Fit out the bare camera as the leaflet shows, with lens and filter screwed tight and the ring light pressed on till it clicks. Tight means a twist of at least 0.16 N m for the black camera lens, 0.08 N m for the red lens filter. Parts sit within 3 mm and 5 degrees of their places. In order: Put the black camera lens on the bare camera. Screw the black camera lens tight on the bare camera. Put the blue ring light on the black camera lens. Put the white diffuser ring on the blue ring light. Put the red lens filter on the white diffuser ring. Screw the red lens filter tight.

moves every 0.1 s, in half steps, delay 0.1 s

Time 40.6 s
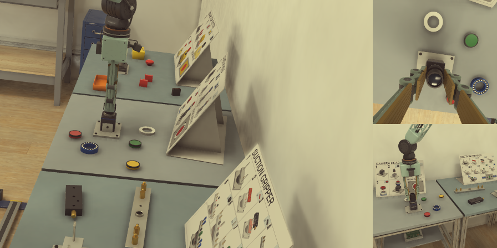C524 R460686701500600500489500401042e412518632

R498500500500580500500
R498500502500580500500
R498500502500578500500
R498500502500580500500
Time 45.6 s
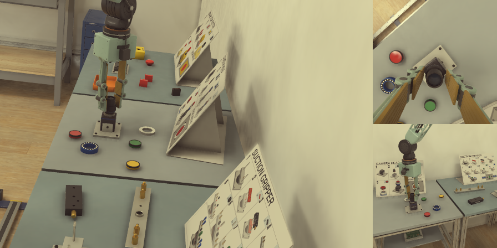C524 R460686701500600500551500586053e412518632

R500500500500418500500
R500500500500418500500
R500500500500418500500
R500500500500418500500
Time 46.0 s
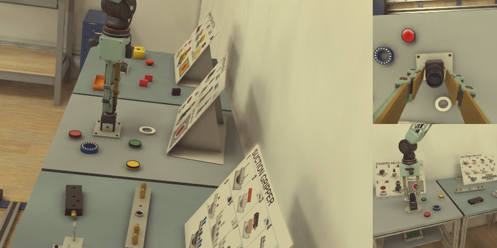C524 R460686701500600500499500600053e412518632

R500500500500418500500
R500500500500418500500
R500500500500418500500
R500500500500418500500
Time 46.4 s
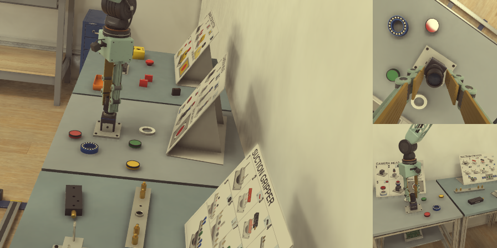C524 R460686701500600500435500576053e413518632

R500500500500418500500
R500500500500418500500
R500500500500418500500
R500500500500420498500
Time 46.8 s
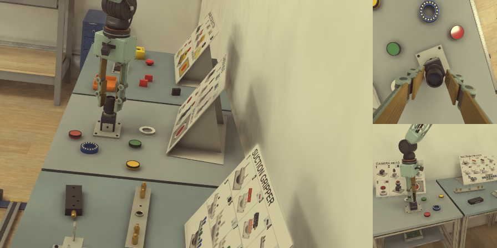C524 R460686701500600500405500531053e413518632

R500500500500420498500
R500500500500420500500
R500500500500422500500
R500500500500422500500
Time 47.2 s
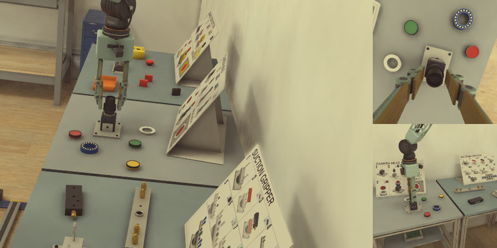C524 R460686701500600500407500464053e412518632

R500498500500420500500
R500500500500420500500
R500502500500422500500
R500500500500422500500
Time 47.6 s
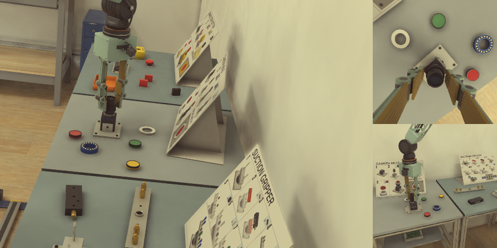C524 R460686701500600500438500421053e413518632

R500500500500422500500
R500500500500420500500
R500500500500420500500
R500500500500422500500
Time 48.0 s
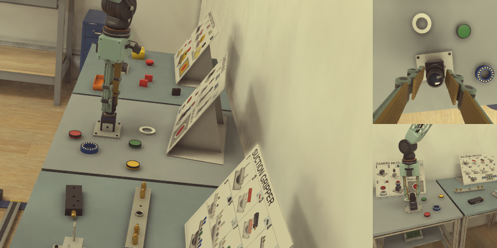C524 R460686701500600500494500400053e413518632

R500500500500422500500
R500500500500420500500
R500500500500424500500
R500500500500452500500
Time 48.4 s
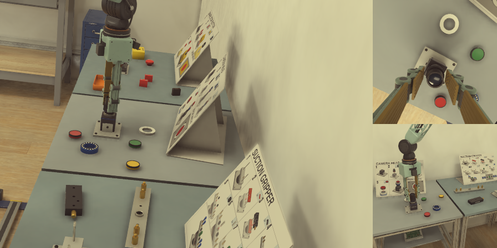C524 R460686701500600500551500414053e413518632

hold
R500500500500498500500
hold
hold
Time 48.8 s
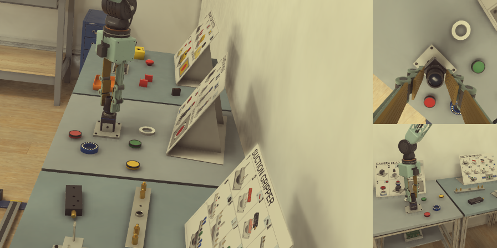C524 R460686701500600500563500422053e413518632

R500502500500502500460
R500500500500502500460
R500500500500500500460
R500500500500500500460
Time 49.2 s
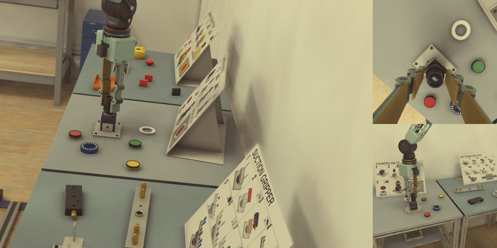C524 R460686701500600500562500422045e413518632

R500500500500500500490
R500500500500500500490
R500500500500504500490
R500500500500530500500
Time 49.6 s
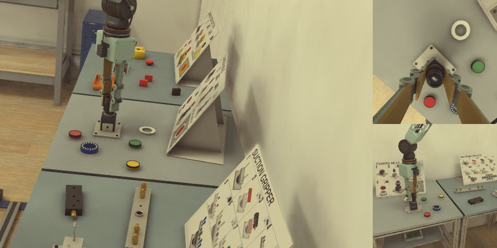C524 R460686701500600500562500421042e413518632

R500500500500562500500
R500500500500578500500
R498500500500580500500
R498500500500578500500
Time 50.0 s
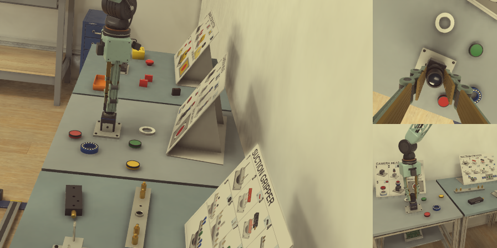C524 R460686701500600500514500401042e413518632

R500500500500578500500
R500500500500580500500
R500500502500580500500
R498500502500580500500
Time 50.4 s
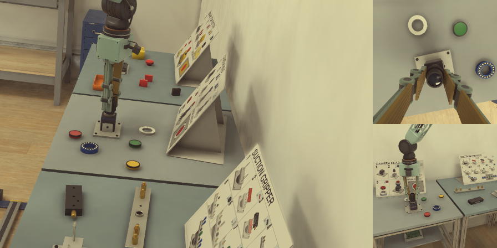C524 R460686701500600500449500414042e413518632

R500500502500580500500
R500500502500580500500
R500500502500578500500
R500500502500578500500
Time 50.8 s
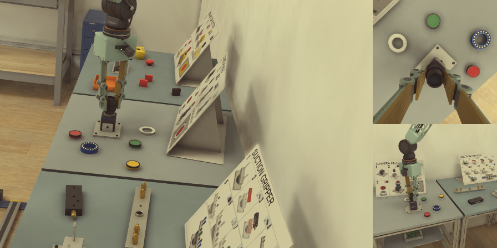C524 R460686701500600500412500452042e413518632

R500500502500580500500
R500500502500580500500
R500500502500580500500
R500500502500580500500
